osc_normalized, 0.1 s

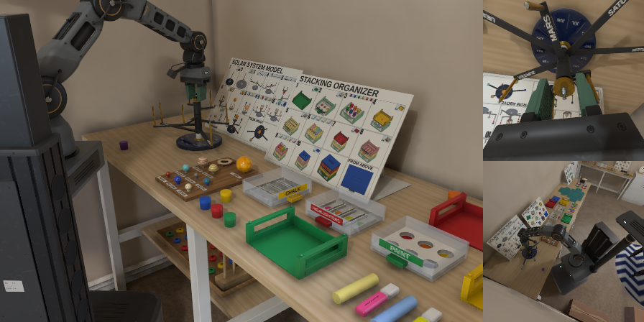R 452 -359 937, 0 0 -100, 51 86 0, 36. Base. Camera -1048 -608 1285, 93 6 -37, 5 -100 -2

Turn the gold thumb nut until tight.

[0.000, 0.000, 0.018, 0.000, 0.000, 0.000, 0.10, 0.000, 0.000, 0.000]
